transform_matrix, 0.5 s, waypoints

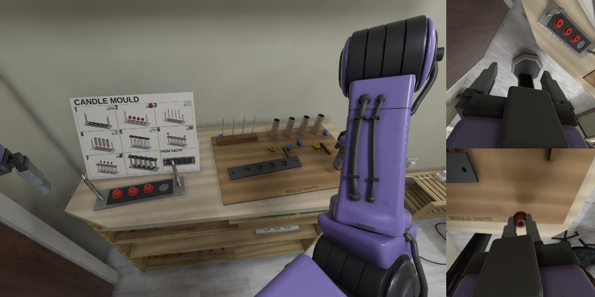R 253 -646 931, -1 0 -100, -19 -98 0, 24. L 511 185 1106, 0 0 -100, 0 -100 0, 94. Base. Head -34 43. Camera 118 -47 1426, 60 -41 -69, -56 -83 0
right matrix: 0.982 -0.188 -0.005 0.253 -0.188 -0.982 -0.004 -0.646 -0.004 0.005 -1.000 0.931; gripper: 0.024
left matrix: 1.000 0.000 0.000 0.511 0.000 -1.000 0.002 0.185 0.000 -0.002 -1.000 1.106; gripper: 0.094
base: 0.000 0.000 0.000
head: -0.595 0.757

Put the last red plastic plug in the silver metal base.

right matrix: 0.972 0.229 -0.059 0.347 0.229 -0.973 -0.018 -0.476 -0.062 0.004 -0.998 1.020; gripper: 0.000
left matrix: 1.000 0.000 0.000 0.511 0.000 -1.000 0.000 0.186 0.000 0.000 -1.000 1.106
